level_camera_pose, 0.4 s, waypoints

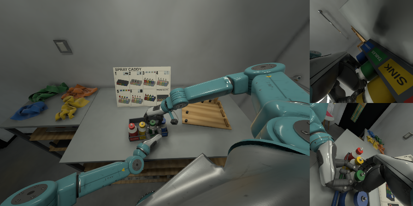R -5 488 337, 0 100 0, -96 0 28, 38, tips 15 24 124, 23 78 125, 6 77 126. L -12 516 337, -14 7 99, -99 2 -14, 16, tips 8 -26 123, 14 -70 125, 7 -45 63. Base. Head -32 45. Camera 615, 0 70 71, 100 0 0
R499622334500600500404500528038t500500500i500500500m500500500 L497629334486507599401502486016t500500500i500500500m500500500 B500500500 E500500

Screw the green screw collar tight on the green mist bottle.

R499622334501600500431501572034t500504500i501500500m500499500 L497632334486509599401500486001t510476493i505527491 E499499
